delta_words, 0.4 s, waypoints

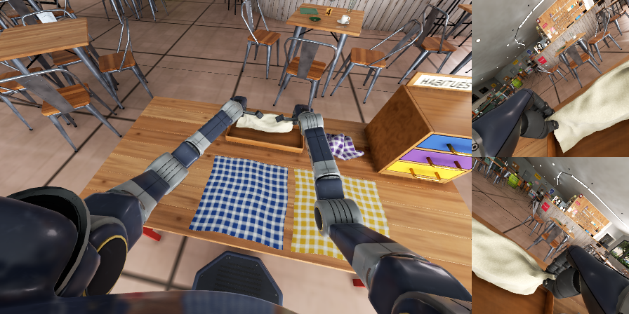R 273 569 612, 7 93 36, 18 -37 91, 1, tips 15 38 124, 21 54 126, 3 53 126, -13 46 122, -28 49 109. L 32 570 666, 7 93 36, -19 37 -91, 0, tips 16 -39 125, 22 -53 127, 1 -51 126, -13 -47 122, -27 -48 109. Base. Head 12 54. Camera 661, 0 82 58, 100 0 0

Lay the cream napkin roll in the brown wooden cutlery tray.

R left 1 down 15 near 2 tipaway 0 close 1t505537481i498477489m502488494r500500500l500500500 L down 15 near 1 tipaway 0t504461478i496523489m503511493r500500500l500499500 B500500500 E499500
